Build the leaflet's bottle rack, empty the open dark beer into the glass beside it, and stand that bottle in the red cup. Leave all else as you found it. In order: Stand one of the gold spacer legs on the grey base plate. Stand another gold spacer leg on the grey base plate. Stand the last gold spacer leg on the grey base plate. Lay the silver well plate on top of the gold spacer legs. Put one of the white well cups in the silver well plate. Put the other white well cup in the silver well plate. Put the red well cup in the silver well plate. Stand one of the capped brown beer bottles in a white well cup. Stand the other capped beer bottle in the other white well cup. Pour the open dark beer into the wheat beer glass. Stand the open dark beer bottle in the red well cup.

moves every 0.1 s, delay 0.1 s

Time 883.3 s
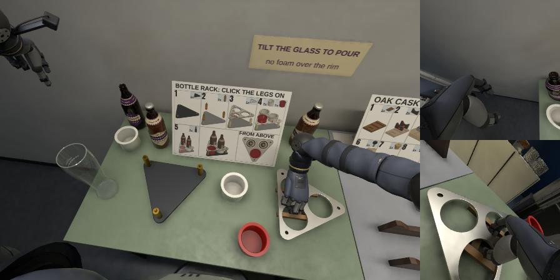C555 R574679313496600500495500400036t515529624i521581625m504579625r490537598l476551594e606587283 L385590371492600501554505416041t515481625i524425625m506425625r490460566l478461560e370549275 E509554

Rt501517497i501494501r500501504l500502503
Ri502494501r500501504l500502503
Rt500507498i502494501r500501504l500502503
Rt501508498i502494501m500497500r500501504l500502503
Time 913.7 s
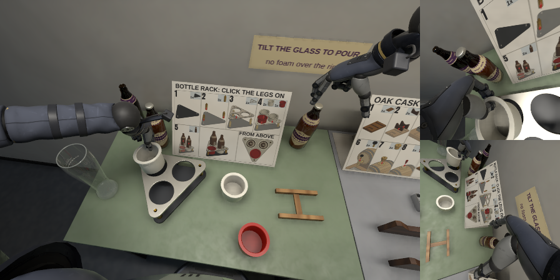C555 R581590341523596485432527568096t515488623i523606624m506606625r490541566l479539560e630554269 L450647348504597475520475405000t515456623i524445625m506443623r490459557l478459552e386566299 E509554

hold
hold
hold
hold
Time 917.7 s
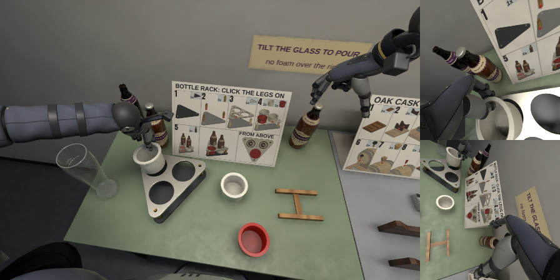C555 R581590341523596485432527568096t515488623i523606624m506606625r490541566l479539560e630554269 L450647348504597475520475405000t515457623i526447625m505443623r489457556l478458551e386566299 E509554

hold
hold
hold
L501500500501500503500t505476488i494515492
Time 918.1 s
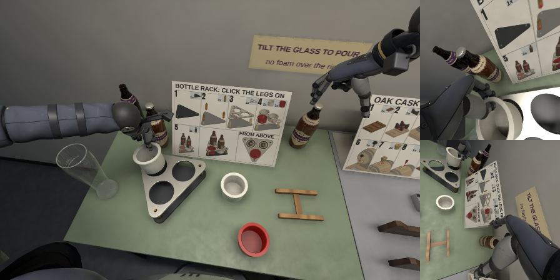C555 R581590341523596485432527568096t515488623i523606624m506606625r490541566l479539560e630554269 L450647348504597475520475405000t515457623i526447625m505443623r489457556l478458551e386566299 E509554

L502502500504500505500
L504503500507500507500
L505504499508500509500e511505510
L505504499507500508500e511504510
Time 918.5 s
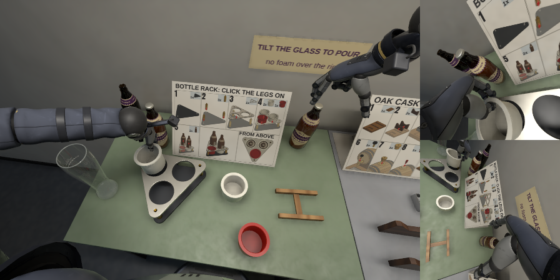C555 R581590341523596485432527568096t515488623i523606624m506606625r490541566l479539560e630554269 L451648348496598482522483404000t515457623i528448624m505443624r489457556l478458551e388567301 E509554

L504502500505500505500t505475488i492515493
L501501499503500503500
hold
Lt507475488i497516493
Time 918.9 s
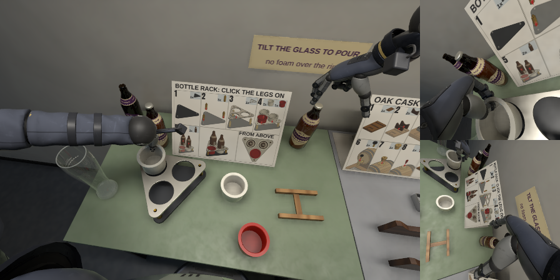C555 R581590341523596485432527568096t515488623i523606624m506606625r490541566l479539560e629554269 L451649348489599489523492403000t514457623i522446625m505444623r489457556l478458551e391569303 E509554

L500500500
R500500500
L500500500499500499500
L499501500500500497500
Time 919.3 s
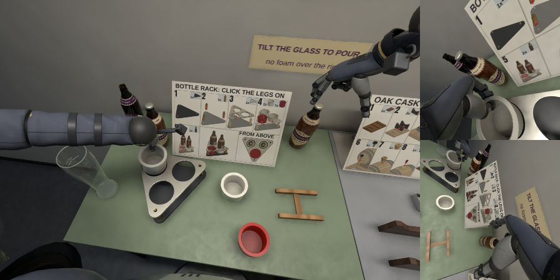C555 R581590341523596485432527568096t515488623i523606624m506606625r490541566l479539560e630554269 L452649349489599489523491403000t515457623i522445625m505445623r489457556l478458551e392569304 E509554

L498503501501500496500t505476488i498517492m500508495
L498507500500500496500
L498513499
L500519499500500499500
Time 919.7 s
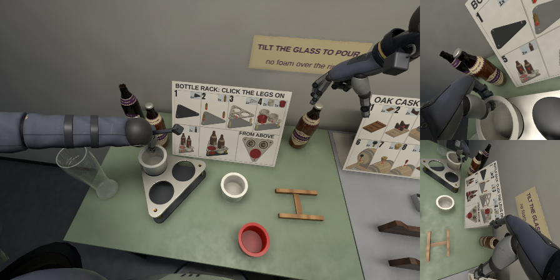C555 R581590341523596485432527568096t515488623i523606624m506606625r490541566l479539560e630554269 L451652349494599489522490403000t514457623i521445625m505445623r489457556l478458551e390569302 E509554

L501522500
L500521500
L500516500
L500508499
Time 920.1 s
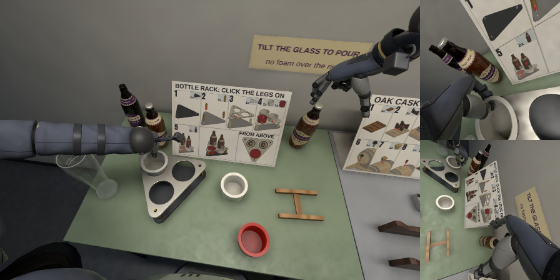C555 R581590341523596485432527568096t515488623i523606624m506606625r490541566l479539560e629554269 L451660349494599489522490403000t514457623i520446625m505445622r489457556l478458551e392574302 E509554

hold
L500505499
hold
hold
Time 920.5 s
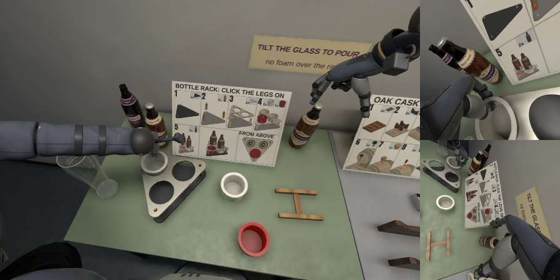C555 R581590341523596485432527568096t515488623i523606624m506606625r490541566l479539560e630554269 L451661349495599490522491403000t514457623i520446624m505445622r489457556l478458551e392574302 E509554

Lt504483493i500511496m500505498
Lt501496498i500502499m500501499
Lt500501500i500499500m500499500
Lt500502500i499497500m500497500
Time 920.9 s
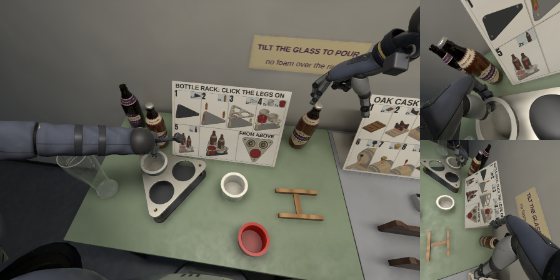C555 R581590341523596485432527568096t515488623i523606624m506606625r490541566l479539560e630554269 L451661349495599490522491403000t513459624i521446624m505445622r489457556l478458551e392574302 E509554

Lt501502500i499496501m500496501
Lt501505500i500492501m500494501r500500501l500501501
Lt502513500i502483502m500488502r500501502l501502503
Lt502514500i502482502m501490502r500502506l501502506
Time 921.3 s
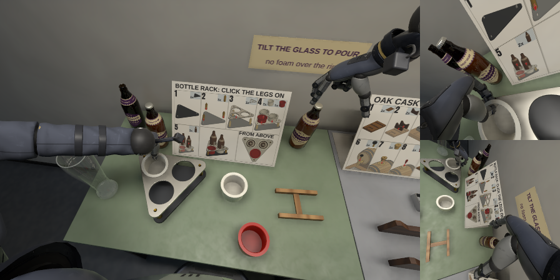C555 R581590341523596485432527568096t515488623i523606624m506606625r490541566l479539560e629554269 L451661349495599490522491403008t514465624i520445623m505439623r489457557l478458551e392574302 E509554

Lt501509500i503478502m501495501r500501504l501501503
Lt500503500i504480502m501497501l501502503
Li504483502m501498501r500500502l500500502
Li501502500m501496502l500500503
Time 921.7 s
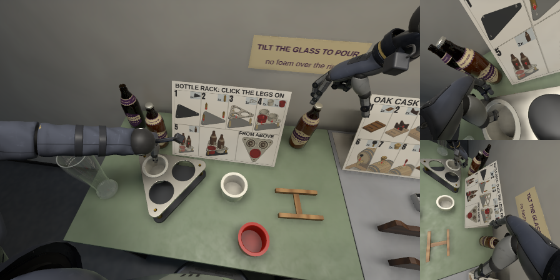C555 R581590341523596485432527568096t515488623i523606624m506606625r490541566l479539560e629554269 L451661349495599490522491403033t515476624i524423625m506434623r490459561l479461556e392574302 E509554

Li500509500m501495503r500500502l500500502
Li499509500m501494503r500500502
Lm500493503r500500502l500500501
Lm500493503
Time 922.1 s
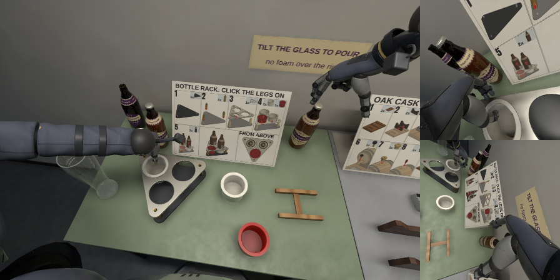C555 R581590341523596485432527568096t515488623i523606624m506606625r490541566l479539560e630554269 L451661349494599490522491403030t515476624i524430625m507433624r490459564l478461559e392574302 E509554

L500502499i500501500m500492504
L500497499r500501501e499495501
L500491499m501492504e498493501
L499488500m500494502e497493500
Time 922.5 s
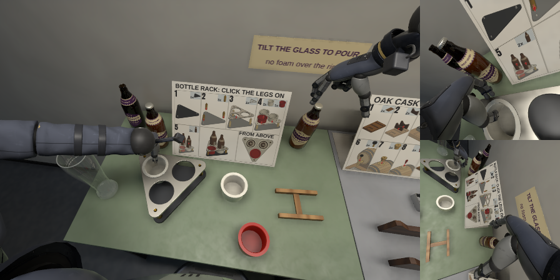C555 R581590341523596485432527568096t515488623i523606624m506606625r490541566l479539560e630554269 L451660349494599489522491403032t515476624i524431625m506428627r490460566l478461559e392574302 E509554

L500487499m500502499
L500492499m500505498
Lm500505498
hold
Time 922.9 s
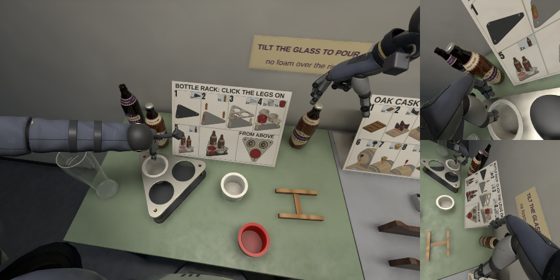C555 R581590341523596485432527568096t515488623i523606624m506606625r490541566l479539560e630554269 L451656348495599489522490403031t515476624i524431625m507429626r490460566l478461559e391571302 E509554

hold
hold
hold
R493507499500500501500t500510501i500496501m500495500 L499492500
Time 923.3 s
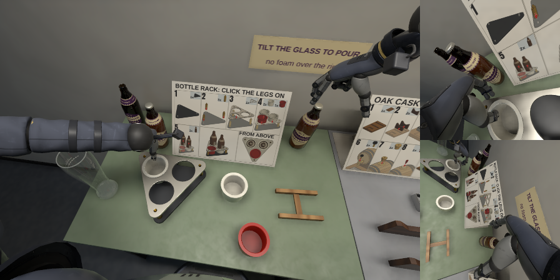C555 R581590341523596485432527568096t515488623i523606624m506606625r490541566l479539560e630554269 L451656348494599489522490403031t515476624i524431625m507430626r490460566l478461559e391571302 E509554

R485516497500501501500t500517501i500488501m500487500 L495483502500499500500
R473526495500501502500t500516501i500487500m500487500 L483476506500496500500
R463533494500501503500t500514500i500489499m500488500 L470471509500494500500
R459535494500501503500t500514500i500489500m500488500 L464469512500493500500
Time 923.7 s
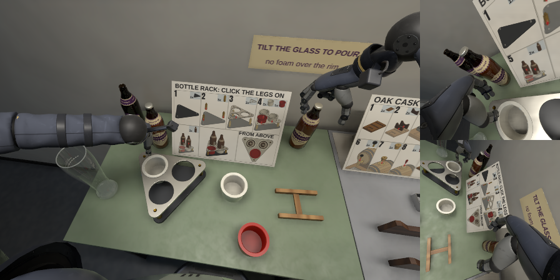C555 R572599340521597485432525569073t515505624i523592625m506594625r490541566l479539560e628557270 L446648350495599489526491404031t515476624i524431625m507430626r490460566l478461559e387568300 E509554

R458534494501502502500t500513500i500486500m500488500 L463469514500492500500
R457535493501502503500t500512500i500487500m500488500e487515514 L464468513500492500500e484480484
R457536492500501503500t500509500i500488500m500488500 L465467513500492500500
R458537492500501503500t500501500i500495500m500489500 L465466513500492500500
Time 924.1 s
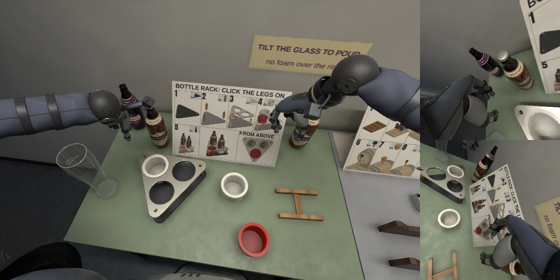C555 R554614337517597485433523571042t515520624i523577625m506578625r490541566l479539560e624564275 L430634356496599489537491408031t515476624i524431625m507430626r490460566l478461559e380560292 E509554

R459538492501502503500t500501500i500496500m500495500 L464466513500492500500
R458537493501502503500t500499500i501500500m500501500 L464466512500492500500
R457536493501502503500t500508499i500496500m500498499r500500499l500500499 L464466510500492500500
R458536493501502503500t500502500i500498500m500498500r500499500l501500500 L464467510500492500500
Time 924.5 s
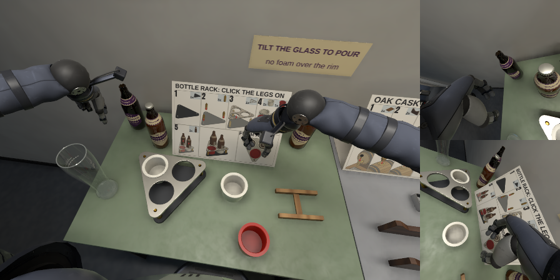C555 R535631334512598485434520572035t515522624i524572625m506572625r490541566l479539559e615574282 L415618361498599488548491413031t515476624i524431625m507430626r490460566l478461559e375554285 E509554

R459536493501501503500t500506499i500497499m500496499r500500499 L463468511500492501500
R463539493500501503500t501513497i499493498m500492498r500500497l500500498e474525507 L463467511500493501500
R468540495500501503500t500502500i500499500m500499500r499500500l499500500e475524504 L464465511500493500500
R481535497t500494501i500502501m500502501r500500501l500500501e483520500 L465467511500492500500
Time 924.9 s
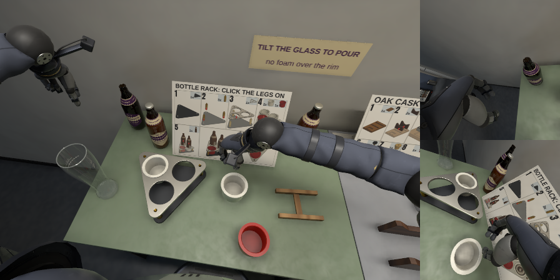C555 R517648331508598484435517574018t516533622i523566624m506565624r490540564l479539558e604586286 L398604366499599488558491419031t515476624i524431625m507430626r490460566l478461559e372551281 E509554

R493526498t499491502r500500502e492513497 L468471511500493500500
R500514499m500502501 L475477509500495500500
L482484506500496501500
L491492503
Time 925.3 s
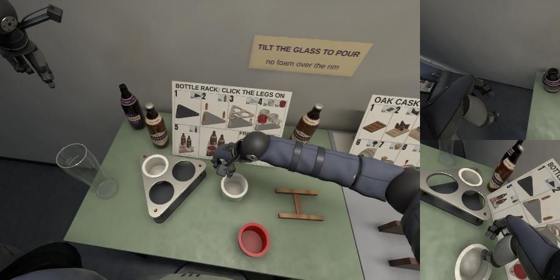C555 R514657330507599485435516574029t515525624i523569625m506569625r490540566l479539560e598592286 L385592370501599488565490425031t515476624i524431625m507430626r490460566l478461559e372549281 E509554

hold
L500500500
hold
hold
